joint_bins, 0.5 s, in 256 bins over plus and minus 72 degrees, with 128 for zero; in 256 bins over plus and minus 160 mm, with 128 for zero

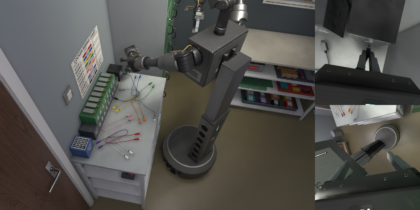R joints -38 141 51 134 -26 43 156, 317 -140 480, -34 44 -83, 59 -59 -55, 110. L joints 61 18 -80 54 -61 -44 151, 661 255 62, 34 25 -91, 60 -80 0, 11. Torso joints 930. Base. Camera -506 1050 1348, 44 -46 -77, -68 -73 5

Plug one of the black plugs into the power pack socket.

128 128 128 128 128 128 128 255 127 129 126 128 133 126 126 0 128 128 128 128
